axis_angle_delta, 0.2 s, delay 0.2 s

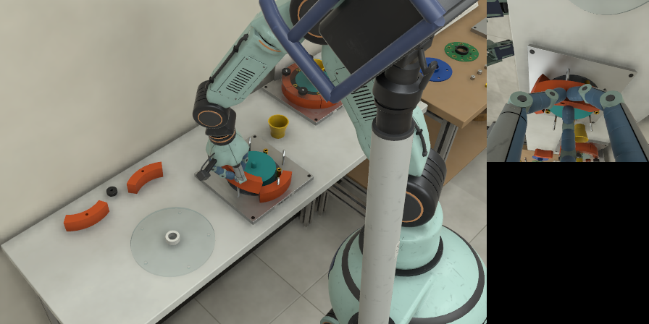R 360 30 934, -5 -22 -97, 90 -43 5, 14, tips 0 -11 143, 10 2 142, -20 13 146. Base. Camera -211 755 1932, 42 -55 -72, -79 -61 1

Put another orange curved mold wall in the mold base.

position: 0.1 0.2 -0.3; rotation: -0.92 0.40 -0.01 5.8; gripper: 0.1; thumb: 0.0 0.0 0.0; index: -0.2 0.3 0.0; middle: 0.9 -0.6 -0.4
base: 0.0 0.0 0.0
